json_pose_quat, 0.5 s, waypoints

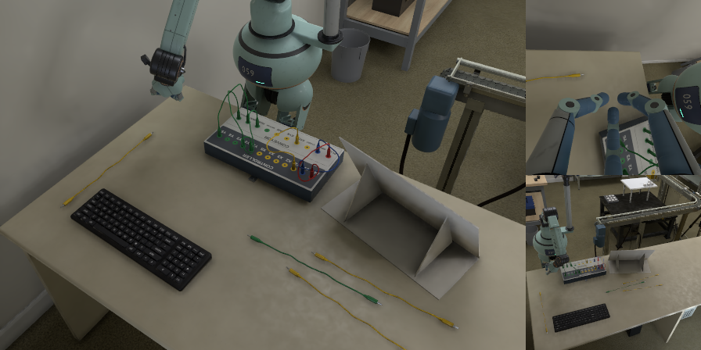R 438 -83 216, -41 -47 -78, -81 58 7, 16, tips 0 -16 146, 14 8 146, -14 8 147. Base. Camera 1336 882 1147, -58 -39 -71, -56 83 0
{"arm": {"position": [0.438, -0.083, 0.216], "rotation": [0.310, 0.441, -0.834, 0.121], "gripper": 0.016, "thumb": [0.000, -0.016, 0.146], "index": [0.014, 0.008, 0.146], "middle": [-0.014, 0.008, 0.147]}, "base": [0.000, 0.000, 0.000]}

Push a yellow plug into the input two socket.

{"arm": {"position": [0.461, -0.107, 0.186], "rotation": [0.312, 0.180, -0.916, 0.177], "thumb": [0.000, -0.016, 0.147], "index": [0.014, 0.008, 0.147], "middle": [-0.015, 0.008, 0.147]}}
